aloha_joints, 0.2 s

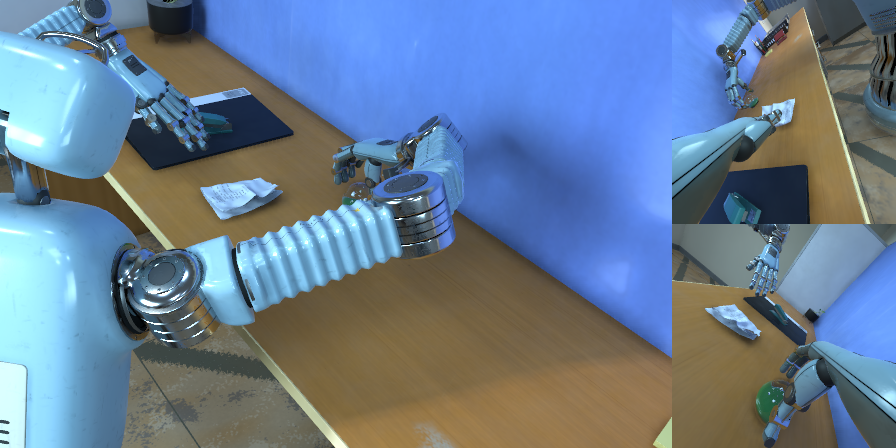R joints -53 119 64 73 156 -53 -66, 630 -379 53, 0 0 -100, 71 71 0, 96, tips 16 32 127, 25 145 127, 6 145 127, -11 146 122, -28 149 106. L joints 112 46 -62 47 118 -94 -76, 690 70 83, 13 22 -97, 25 94 25, 54, tips 57 -140 61, 29 -204 87, 4 -218 91, -19 -206 87, -45 -175 76. Torso joints 125. Camera -467 -413 750, 81 5 -58, 13 -99 9
[1.962, 0.808, -1.083, 0.829, 2.065, -1.634, -1.322, 0.50, 0.057, -0.140, 0.061, 0.029, -0.204, 0.087, 0.004, -0.218, 0.091, -0.019, -0.206, 0.087, -0.045, -0.175, 0.076, -0.927, 2.080, 1.112, 1.271, 2.723, -0.928, -1.153, 0.89, 0.016, 0.032, 0.127, 0.025, 0.145, 0.127, 0.006, 0.145, 0.127, -0.011, 0.146, 0.122, -0.028, 0.149, 0.106, 0.125]

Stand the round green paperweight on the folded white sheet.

[1.961, 0.808, -1.083, 0.828, 2.065, -1.634, -1.322, 0.50, 0.058, -0.140, 0.061, 0.029, -0.204, 0.087, 0.004, -0.218, 0.091, -0.019, -0.206, 0.087, -0.045, -0.175, 0.076, -0.969, 2.090, 1.099, 1.278, 2.767, -0.889, -1.206, 0.89, 0.016, 0.033, 0.127, 0.025, 0.145, 0.127, 0.006, 0.145, 0.127, -0.011, 0.146, 0.122, -0.027, 0.149, 0.106, 0.125]
